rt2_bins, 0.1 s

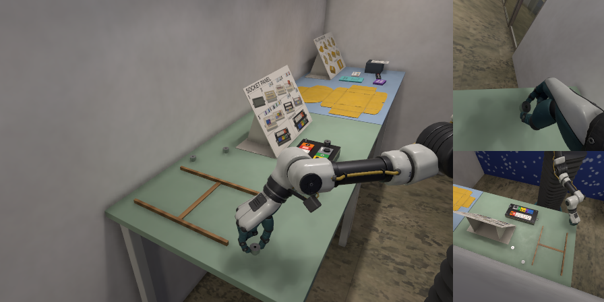R 599 -150 53, 0 0 -100, 96 27 0, 10, tips 15 29 124, 15 64 125, 7 45 62, -10 42 56, -22 41 51. Base. Camera 667 354 599, -2 -87 -48, -100 5 -4

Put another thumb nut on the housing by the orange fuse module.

0 125 116 132 130 128 119 255 128 128 128 128 128 128 128 128 128 128 128 128 128 128 128 128 128 128
